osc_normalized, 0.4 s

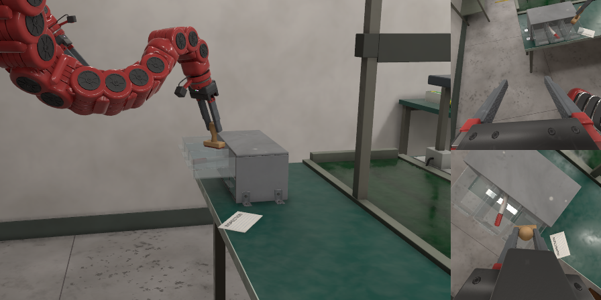R 693 -248 982, 33 -8 -94, -22 -97 0, 30. L 684 281 1126, 40 -49 -77, -78 -63 -1, 80. Camera -453 -1054 1265, 81 54 -24, 56 -83 0

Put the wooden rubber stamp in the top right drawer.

[-0.004, -0.010, -0.283, 0.005, 0.028, -0.001, 0.47, 0.000, 0.000, 0.000, 0.000, 0.000, 0.000, -1.00]
